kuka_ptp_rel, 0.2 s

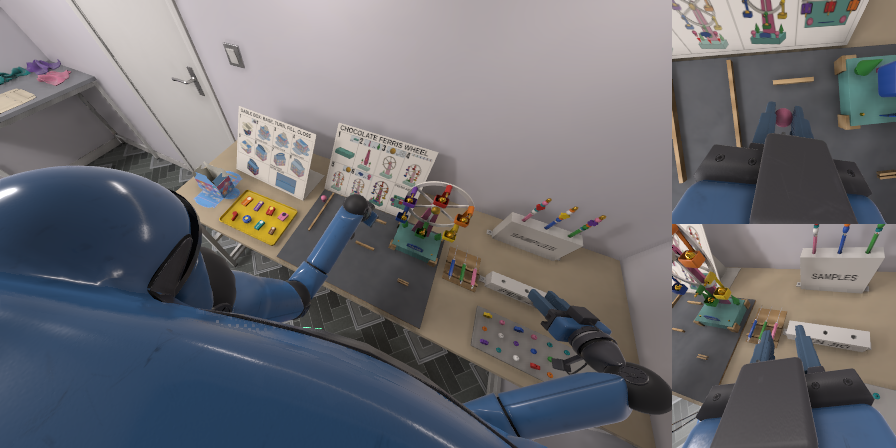R joints 47 -1 120 51 -88 -53, 480 -393 218, 80 28 -53, 33 -94 0, 33. L joints -8 10 97 2 -77 -9, 603 136 92, 49 -10 -86, -28 -96 -5, 24. Torso joints 710. Base. Camera 93 30 823, 49 24 -84, 44 -90 0

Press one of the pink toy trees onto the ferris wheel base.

L: PTP_REL {A1 -7.67, A2 1.03, A3 -0.90, A4 -6.96, A5 -0.62, A6 12.21}
L: GRIP(18.4)
